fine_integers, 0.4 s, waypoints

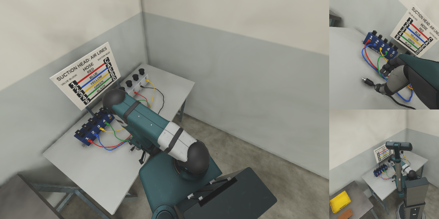R 353 195 73, 20 24 -95, 89 36 28, 34, tips 15 22 124, 24 72 125, 6 71 125. Base. Head -27 56. Camera 4 140 935, 50 -26 -83, -46 -89 0
35282,19474,7310,16958,25578,4890,3424,1503,2227,12446,2379,7167,12525,614,7135,12539,0,0,0,-4754,9702

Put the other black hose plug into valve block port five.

35489,20009,6716,17019,25929,4097,2274,1552,2827,12346,2379,6817,12475,614,6735,12439,22,0,6,-4745,9703
